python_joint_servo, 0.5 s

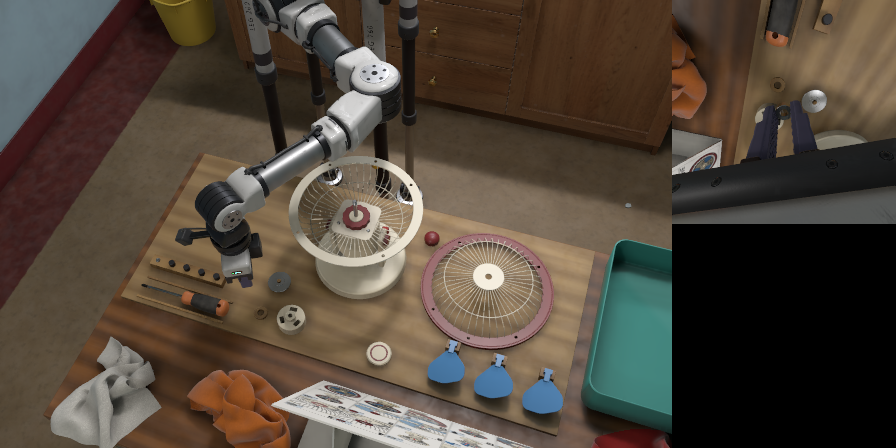R joints -58 94 88 88 -94 -92 30, 790 133 139, 1 0 -100, -87 -50 -1, 16. Torso joints 687. Base. Camera 1325 622 1297, -50 -26 -83, -35 93 -8
arm.servo_j([-1.011, 1.641, 1.529, 1.542, -1.637, -1.606, 0.517])
arm.gripper.move(0.016)
torso.move(0.687)
base.move(0.000, 0.000, 0.000)

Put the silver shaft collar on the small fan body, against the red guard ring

arm.servo_j([-1.227, 1.760, 1.378, 1.648, -1.777, -1.741, 0.594])
arm.gripper.move(0.000)
torso.move(0.686)
